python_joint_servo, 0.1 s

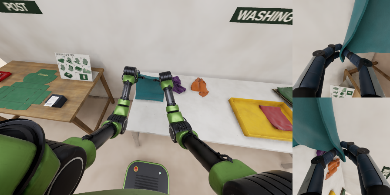R joints -18 36 77 -10 -89 20, 809 -54 261, 91 -6 -41, 41 -3 91, 0, tips 0 -8 146, 12 6 148, -12 8 148. L joints -3 33 84 -1 -90 1, 817 188 275, 92 -3 -40, -40 2 -92, 0, tips 0 10 146, 12 -6 148, -12 -8 148. Torso joints 642. Base. Head 8 52. Camera 110 11 861, 61 9 -79, 14 -99 0
right.servo_j([-0.315, 0.621, 1.348, -0.167, -1.546, 0.351])
right.gripper.move(0.000)
right.move_thumb(0.000, -0.008, 0.146)
right.move_index(0.012, 0.006, 0.148)
right.move_middle(-0.012, 0.008, 0.148)
left.servo_j([-0.051, 0.574, 1.468, -0.015, -1.579, 0.015])
left.gripper.move(0.000)
left.move_thumb(0.000, 0.010, 0.146)
left.move_index(0.012, -0.006, 0.148)
left.move_middle(-0.012, -0.008, 0.148)
torso.move(0.642)
base.move(0.000, 0.000, 0.000)
head.move(0.140, 0.907)

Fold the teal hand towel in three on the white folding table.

right.servo_j([-0.314, 0.621, 1.355, -0.167, -1.552, 0.349])
right.move_thumb(0.000, 0.008, 0.138)
right.move_index(0.012, -0.009, 0.142)
right.move_middle(-0.012, -0.005, 0.141)
left.servo_j([-0.051, 0.575, 1.475, -0.015, -1.587, 0.015])
left.move_thumb(0.000, -0.007, 0.138)
left.move_index(0.012, 0.008, 0.141)
left.move_middle(-0.012, 0.007, 0.141)
